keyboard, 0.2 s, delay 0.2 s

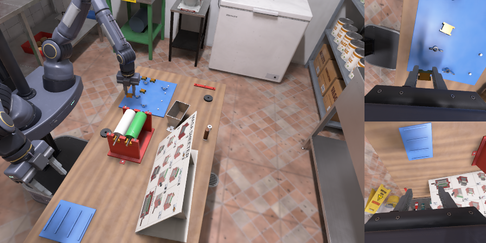R -320 657 340, 40 91 -12, 27 0 96, 61. L -211 860 983, 0 100 0, 100 0 -8, 31. Base. Camera 933, 6 73 68, 100 -8 0

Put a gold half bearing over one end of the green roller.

L> d11 r13 s15 e1 x6
